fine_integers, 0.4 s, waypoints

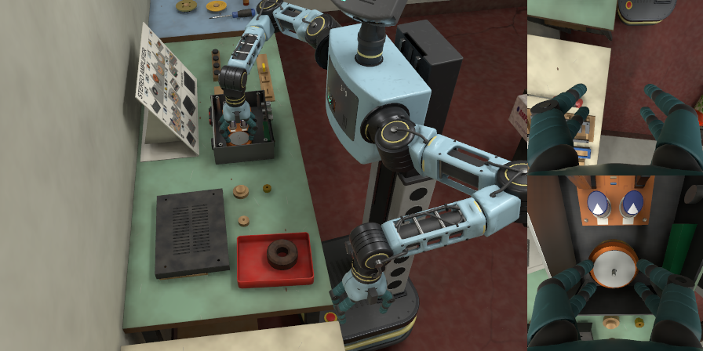R 344 -258 890, 0 0 -100, -99 17 0, 56, tips 18 -36 131, 19 36 131, -19 36 131, -19 -36 131. L 246 479 1001, 0 0 -100, -100 2 0, 76, tips 19 46 131, 19 -46 131, -19 -46 131, -19 46 132. Base. Camera 561 986 2030, -16 -67 -73, -96 27 -4
34378,-25842,88986,-20280,23985,60,5621,1847,-3608,13067,1857,3634,13082,-1857,3631,13084,-1857,-3605,13102,24649,47946,100067,-21937,22462,52,7573,1880,4619,13110,1857,-4574,13112,-1857,-4635,13093,-1857,4564,13152,0,0,0

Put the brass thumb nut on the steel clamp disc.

32986,-15817,92640,-20299,23975,50,5612,1842,-3588,13065,1857,3659,13095,-1857,3655,13096,-1857,-3641,13119,24612,47949,100075,-21934,22460,45,7539,1879,4569,13047,1857,-4585,13108,-1857,-4620,13046,-1857,4570,13187,0,-8,0
